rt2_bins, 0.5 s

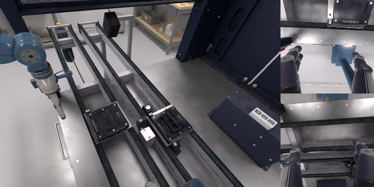R 632 -112 298, 0 0 -100, 1 100 0, 126, tips 0 -75 146, 12 74 147, -12 74 147. L 490 386 288, 0 0 -100, -1 -100 0, 126, tips 0 75 145, 12 -74 147, -12 -74 147. Camera 549 -55 759, 42 52 -74, 85 -52 11

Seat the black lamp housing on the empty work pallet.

0 128 128 107 128 128 128 0 128 128 128 128 128 128 128 128 128 128 128 107 128 128 128 0 128 128 128 128 128 128 128 128 128
